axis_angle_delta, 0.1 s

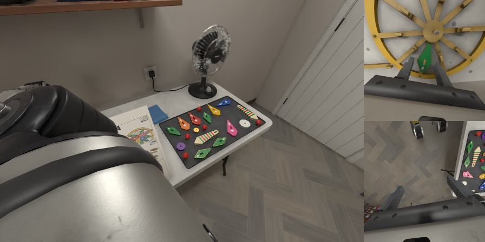R 384 -120 1138, 0 0 -100, 0 100 0, 110. L -32 748 787, 0 0 -100, -87 49 0, 52. Base. Head 49 46. Camera 93 61 1271, 46 52 -72, 75 -66 0

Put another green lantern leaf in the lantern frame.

right position: 0.0 0.0 0.0
left position: 0.1 0.1 3.2; rotation: -0.96 -0.27 -0.01 0.1
base: 0.0 0.0 0.0
head: -0.1 0.0
